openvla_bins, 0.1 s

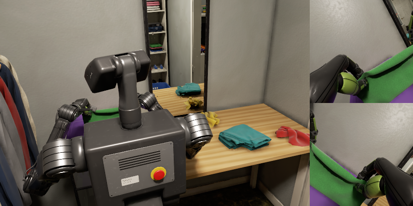R -150 22 1264, -32 58 75, -39 -80 46, 1, tips 16 39 124, 22 55 126, 3 56 125, -13 50 121, -28 52 109. L -339 51 1223, 13 50 85, 11 85 -52, 0, tips 18 -42 123, 19 -57 126, 4 -54 126, -13 -48 122, -27 -50 109. Base. Camera 1580, -6 -92 -40

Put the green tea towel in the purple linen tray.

122 127 136 127 130 129 0 128 128 128 128 128 128 128 128 128 128 128 128 128 128 128 121 126 135 127 129 129 0 128 128 128 128 128 128 128 128 128 128 128 128 128 128 128 128 128 128
